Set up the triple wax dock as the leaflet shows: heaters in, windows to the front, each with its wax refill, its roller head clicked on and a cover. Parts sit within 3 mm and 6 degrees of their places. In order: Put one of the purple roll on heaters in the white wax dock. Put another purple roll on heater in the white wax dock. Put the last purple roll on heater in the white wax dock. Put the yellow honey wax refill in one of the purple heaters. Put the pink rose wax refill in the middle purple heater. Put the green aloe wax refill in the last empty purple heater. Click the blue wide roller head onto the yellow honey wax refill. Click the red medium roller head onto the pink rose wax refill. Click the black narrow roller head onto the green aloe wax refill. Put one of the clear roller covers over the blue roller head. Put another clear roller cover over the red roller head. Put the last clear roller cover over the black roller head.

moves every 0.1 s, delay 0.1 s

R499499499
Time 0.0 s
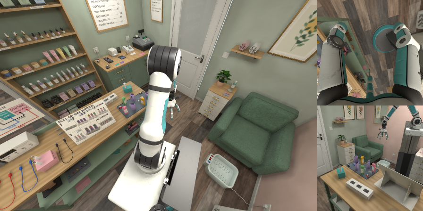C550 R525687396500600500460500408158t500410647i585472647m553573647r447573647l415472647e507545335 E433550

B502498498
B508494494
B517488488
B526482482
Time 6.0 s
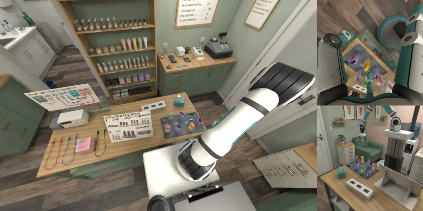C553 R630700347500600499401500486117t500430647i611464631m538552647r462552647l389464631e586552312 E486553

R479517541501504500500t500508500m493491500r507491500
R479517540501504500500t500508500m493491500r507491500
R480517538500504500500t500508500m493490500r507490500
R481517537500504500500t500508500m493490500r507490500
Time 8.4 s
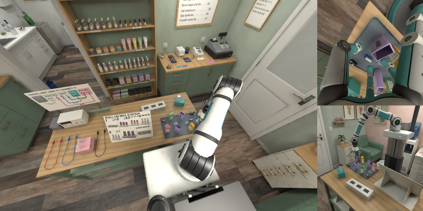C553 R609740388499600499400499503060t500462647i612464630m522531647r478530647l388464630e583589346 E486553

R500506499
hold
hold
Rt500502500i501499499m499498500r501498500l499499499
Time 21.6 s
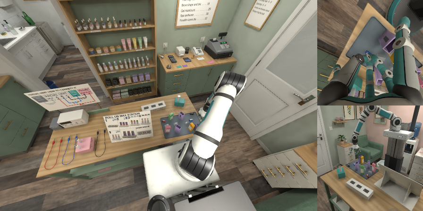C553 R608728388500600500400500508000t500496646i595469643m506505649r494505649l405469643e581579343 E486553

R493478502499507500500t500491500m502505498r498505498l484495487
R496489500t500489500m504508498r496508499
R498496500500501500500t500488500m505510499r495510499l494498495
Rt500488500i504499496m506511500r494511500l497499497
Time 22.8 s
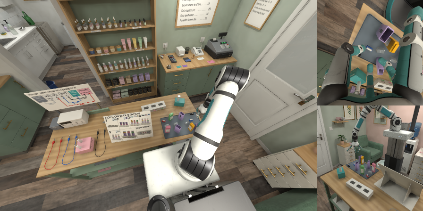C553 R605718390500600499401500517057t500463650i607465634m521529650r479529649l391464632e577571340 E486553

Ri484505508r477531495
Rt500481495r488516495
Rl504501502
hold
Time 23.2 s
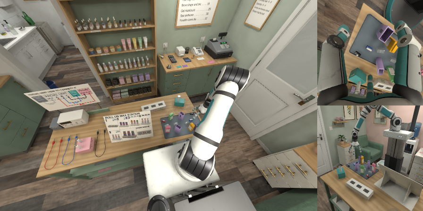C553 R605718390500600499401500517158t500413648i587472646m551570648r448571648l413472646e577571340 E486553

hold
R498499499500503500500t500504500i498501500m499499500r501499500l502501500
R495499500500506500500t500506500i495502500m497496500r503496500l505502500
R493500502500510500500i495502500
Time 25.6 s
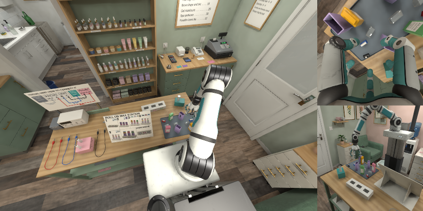C553 R583723400500600500482500598090t500447647i549484647m532544647r469542647l449484647e565575347 E486553

R490501504500517500500t500505500m497496500r502497500l505502500
R490501503500517500500t500504500m497496500l505502500
R490501503500516500500t500504499i495502499m496495499r504495499l505502499
R489501503501516500500t500501500i499501500m499499500r501499500l501500500
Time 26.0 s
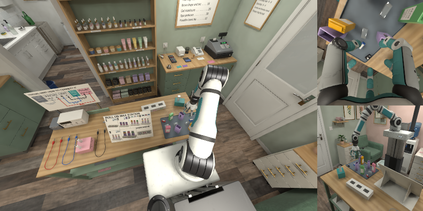C553 R579723402500600499508501600080t500453647i545485647m529540647r472538647l454485647e563575349 E486553

R489502504501517500500m499499500l501500500
R489502504500517500500r499501500
R490502504500517500500
R490500504500516500500
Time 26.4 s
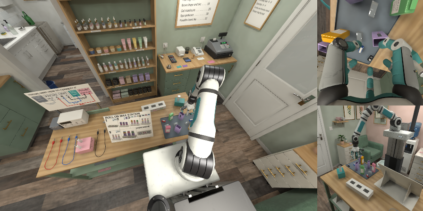C553 R575724404500600500533500594076t500454647i543486647m527537647r473537647l456486647e560577350 E486553

R490500504500516500500
R490500504500517500500
R490501504500517500500
R490501504501516500500
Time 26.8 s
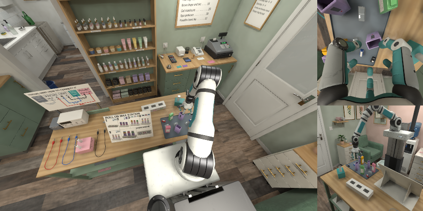C553 R570725407500600499556500583076t500454647i544486647m527537647r473537647l456486647e558578351 E486553

R491502504501514500500
R493501502500511500500
R496500501500507500500
R498499500500503500500
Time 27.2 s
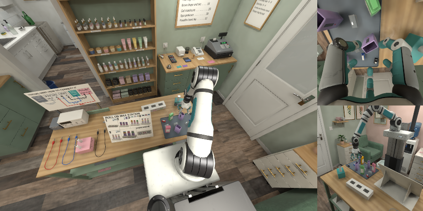C553 R566726408500600500572500569076t500454647i544486647m527537647r473537647l456486647e556579352 E486553

hold
hold
hold
R501503498
R501508498500501500500
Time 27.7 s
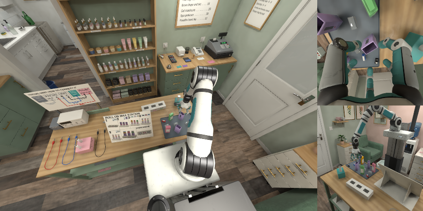C553 R566726409500600499574500568076t500454647i544486647m527537647r473537647l456486647e555579352 E486553

R501515498
R501519499
R501522499
R501523498
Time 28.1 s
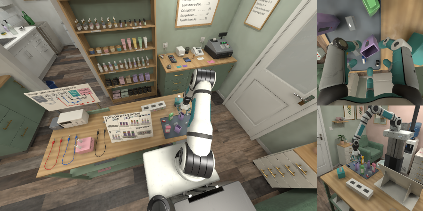C553 R566733409500600499574500567076t500454647i544486647m527537647r473537647l456486647e556584354 E486553

R501522498
R501519499
R501515499
R500510499
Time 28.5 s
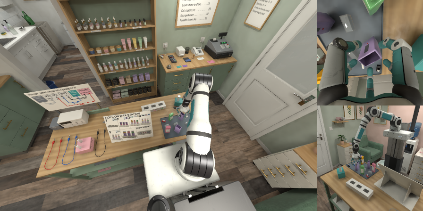C553 R567743408500600499574500567076t500454647i544486647m527537647r473537647l456486647e557592357 E486553

hold
R499500499
Rt500502500i498500500m499498500r501498500l502501500
Rt500506500i495501500m497495500r503495500l505502500
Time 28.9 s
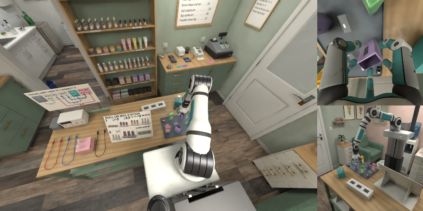C553 R567745408500600499574500567076t500454647i544486647m527537647r473537647l457486647e557594358 E486553

Rt500509500i491502500m495492500r505493500l508503500
Rt500511500i489503500m493491500r507491500l510503500
Rt500502499i497501499m498497499r502498499l503501499
Rt500506498i493503498m495493497r505493498l508502498
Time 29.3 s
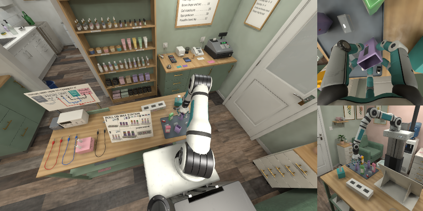C553 R566745408500600499574500567057t500464647i535488647m521529647r478530647l465489647e557594358 E486553

Rt500507498i492503497m495493497r505493497l509503497
Rm495493498
Rt500504499
hold
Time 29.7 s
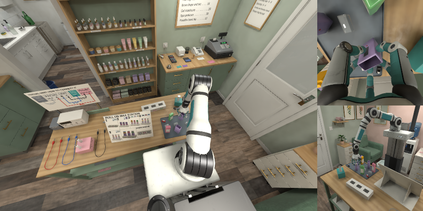C553 R566745408500600499574500567042t500471645i533490646m517523644r483523644l467491646e557594358 E486553

Ri493501498
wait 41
Rt500503499i488503496m497496498r503496498l511502496
Rt500507498i483504494m494491496r506491496l517504494
Rt500507497i482505493m493491495
Rt500505498l517504493
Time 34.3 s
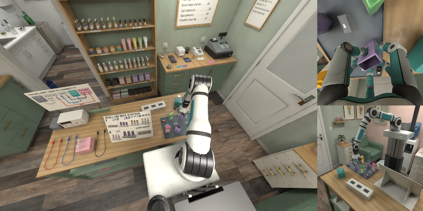C553 R566745408500600499574500567034t500475643i532490646m515520643r485520643l468490646e557594358 E486553

Rm495493496l517505493
hold
hold
Rm496493496
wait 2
R500492499
R500484500
R498474503501498500500
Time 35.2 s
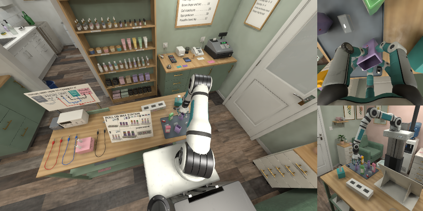C553 R566744408500600499574500567033t500475643i532490646m514520643r486520643l468490646e557593358 E486553

R494468506500496500500
R488467512500493500500m497493497
R483470516500489500500
R478476520500486501500
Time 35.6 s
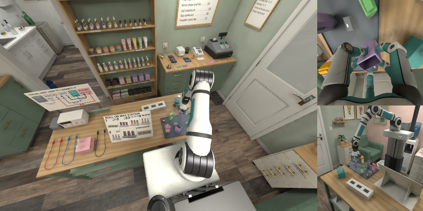C553 R564732412500600500570500571033t500475643i532490646m514520643r486520643l468490646e554585355 E486553

R474483523500483501500
R472490523500482500500
R471494521500483500500
R471496518500483500500
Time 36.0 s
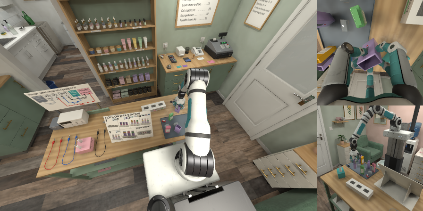C553 R553724421500600500551500586033t500475643i532490646m514520643r486520643l468490646e548584356 E486553

R471496518500482500500
R471498518500482501500
R471498519501483501500
R471498519501483500500
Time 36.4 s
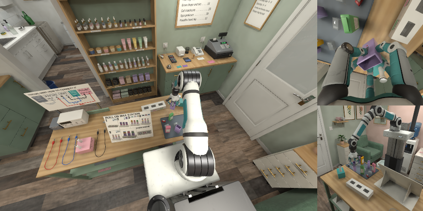C553 R540723430500600499527501596033t500475643i532490646m514520643r486520643l468490646e541589358 E486553

R471497520500483500500t500502499
R471498519500483500500
R471498520501483501500
R471502521501483501500
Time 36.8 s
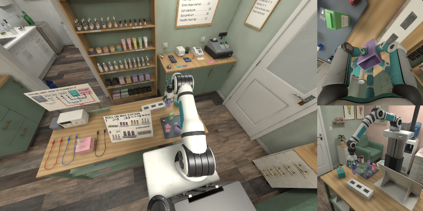C553 R528723438500600499501501600033t500475643i532490646m514520643r486520643l468490646e534596360 E486553

R471506521500485500500
R472510520500487500500
R474512519500489500500l518505493
R481511514500492500500
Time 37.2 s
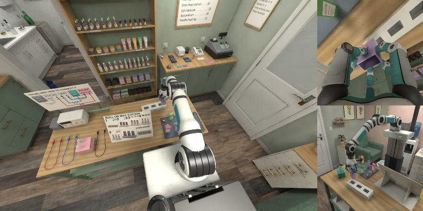C553 R515726448500600499478501598033t500475643i532490646m514520643r486520643l468490646e528611361 E486553

R487508509500494500500
R494503504
R499501500
Rr503493497
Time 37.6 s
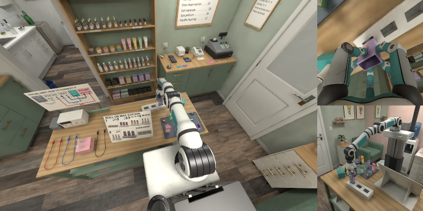C553 R508730452501600498469502595033t500475643i532490646m514520643r486520643l468491646e525628361 E486553

hold
hold
hold
R502497498m497493497
hold
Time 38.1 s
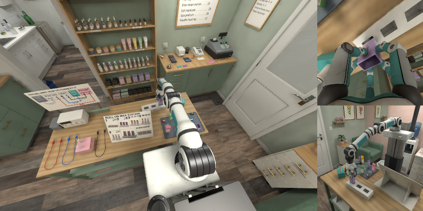C553 R508730453501600499469501595032t500475643i532490646m514519643r486519643l468490646e525628361 E486553

R502498498
hold
hold
Rm498494497
R502499497
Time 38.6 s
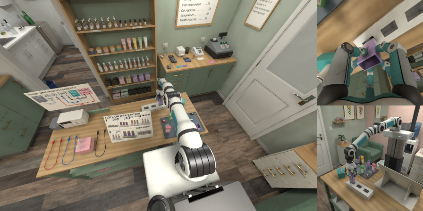C553 R509730453501600499469501595032t500475643i532490646m514519643r486519643l468490646e525628361 E486553

R502501496500499500500
R502502495500499499500
R502504496
R501504497
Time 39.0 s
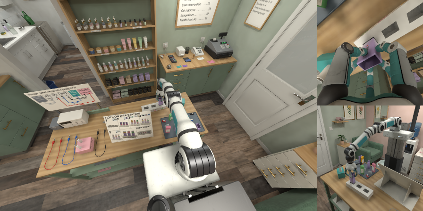C553 R509731452501600499468502595033t500475643i532490646m514519643r486519643l468490646e525627361 E486553

R501505497
R500503499
R500504499
R501505498
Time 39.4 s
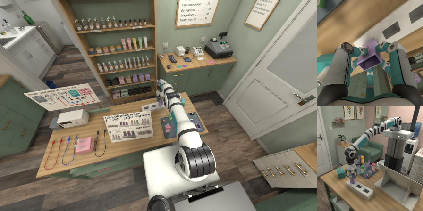C553 R509734452501600499468502595033t500475643i532490646m514519643r486519643l468490646e525630360 E486553

R501505497i482505493
R501504498r502493497
R501504498l518504492
R502503498
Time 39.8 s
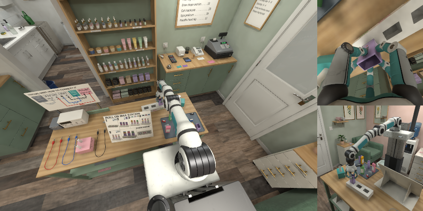C553 R509737452502600499468502595032t500475643i532490646m514519643r486519643l468490646e525634360 E486553

R502504497l518505492
R502503497
R501503497
R501503497
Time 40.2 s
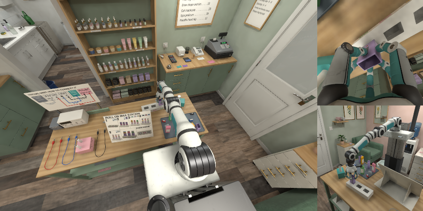C553 R509739452501600499468502595032t500475643i532490646m514519643r486519643l468490646e526638359 E486553

R501503497
Rm499494498e501516495
R501499497
hold
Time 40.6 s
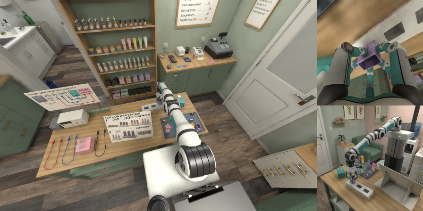C553 R509741452501600499468502595032t500475643i532490646m514519643r486519643l468490646e526644357 E486553

hold
Ri482504492
hold
Re500492503
Re499484506
Re499483506
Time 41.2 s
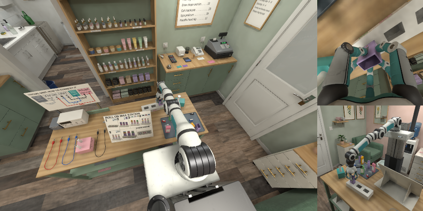C553 R509740452501600499468502595032t500475643i532490646m514519643r486519643l468490646e526643358 E486553

R501497497e499487505
Re499491504
Re500495503
Rr502494497e500497502
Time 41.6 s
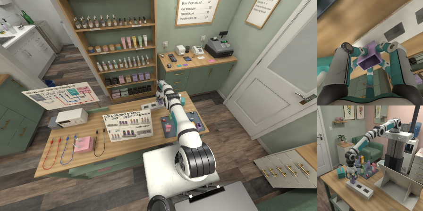C553 R509735451501600499468501595032t500475643i532490646m514519643r486519643l468490646e525631360 E486553

Re499499501
Re500501501
R501498498e500504501
Re500504500
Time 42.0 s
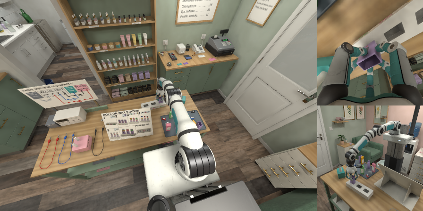C553 R509728451501600499468501595032t500475643i532490646m514519643r486519642l468490646e525621361 E486553

Re501505501
R501499498e500505501
Re501505500
hold
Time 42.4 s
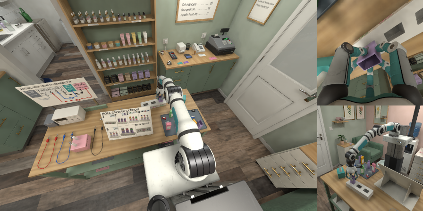C553 R509724451501600499468501595032t500475643i532490646m514519643r486519642l468490646e525617361 E486553

hold
hold
hold
hold
R501500499
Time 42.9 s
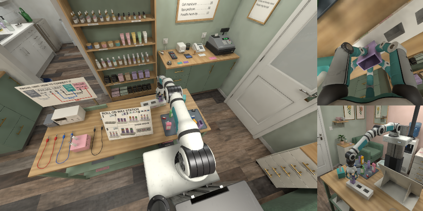C553 R509723451501600499468502595032t500475643i532490646m514519643r486519642l468490646e525616361 E486553

R501500501
R500500501
R500501500
R501502499m499494498
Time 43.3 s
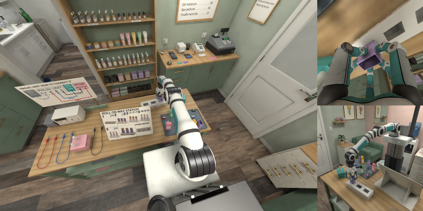C553 R509723452501600499468502595032t500475643i532490646m514519643r486519642l468490646e525618361 E486553

R501502498
R501499499
Rl518504492
R501499498
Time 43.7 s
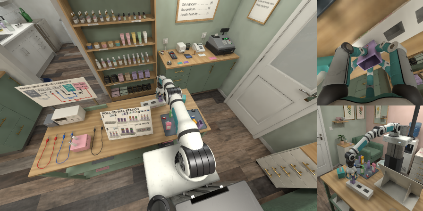C553 R509723452502600498468502595032t500475643i532490646m514519643r486519642l468490645e525619361 E486553

hold
R500499499500500500500r501494498
hold
Ri483504493m499495498r501495498l517504493
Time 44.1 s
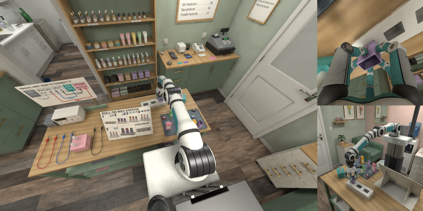C553 R509723452502600498468502595032t500475643i532490646m514519643r486519643l468490645e525619361 E486553

R501499498t500501499i492502497m500498499r501498499l508502497
Rt500499500i500500501m501500500r500500499l501500500
Ri501500500m501500500r500501500l499500500
Rt500499500m501501500r499501500
Rt500499500i501500499
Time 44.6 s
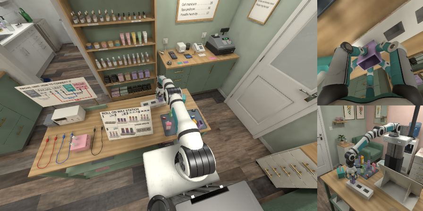C553 R509723452502600498468502595035t500473643i534489646m515520643r486520643l466490646e525619361 E486553

Rt500498500i501499500m502502500r498501500l499499500
Rt500493501i506498500m505507501r495506501l495498500
Rt500487502i509497500m509512502r492511502l489496500
Rt500486502i509497500m509513502r491513503l489496500
Rt500489502i506498501m507510502r493511503l494498501
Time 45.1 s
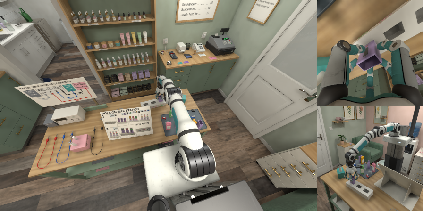C553 R509723452502600498468502595053t500464645i540487646m521528645r480527644l460487646e525619361 E486553

Ri502499501r495507502
Rt500497501i500500501m502503501l502500501
R501496498
R501493498
